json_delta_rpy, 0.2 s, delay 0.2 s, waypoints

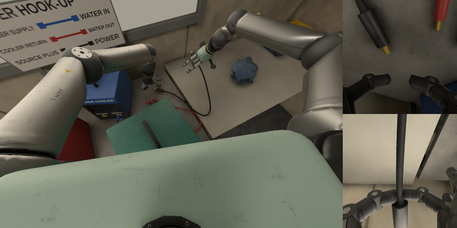R 702 -261 186, 41 22 -88, -47 88 1, 4, tips 0 -12 127, 23 78 145, 0 9 130, -23 78 145. L 679 64 48, 22 14 -97, -62 78 -4, 25, tips 0 22 129, 23 -101 131, 0 -20 130, -23 -103 129. Base. Camera 119 -11 696, 44 -7 -90, -15 -99 0

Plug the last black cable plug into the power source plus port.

{"right": {"position": {"x": 17.0, "y": 54.0, "z": 1.2}, "rotation": {"roll": 0.0, "pitch": 0.0, "yaw": 0.4}, "grip": 0.00, "thumb": {"thumb_x": 0.0, "thumb_y": 16.1, "thumb_z": -10.1}, "index": {"index_x": 0.0, "index_y": -0.3, "index_z": 0.2}, "middle": {"middle_x": 0.0, "middle_y": -28.3, "middle_z": -22.2}, "ring": {"ring_x": 0.0, "ring_y": -0.3, "ring_z": 0.1}}, "left": {"position": {"x": -6.8, "y": 51.7, "z": 0.4}, "rotation": {"roll": 0.0, "pitch": 0.1, "yaw": 0.3}, "grip": 0.19, "thumb": {"thumb_x": 0.0, "thumb_y": 0.2, "thumb_z": 0.3}, "index": {"index_x": 0.0, "index_y": -2.2, "index_z": -2.1}, "middle": {"middle_x": 0.0, "middle_y": 0.0, "middle_z": 0.1}, "ring": {"ring_x": 0.0, "ring_y": 1.5, "ring_z": 0.9}}, "base": {"forward": 0.0, "left": 0.0, "turn_left": -4.0}}
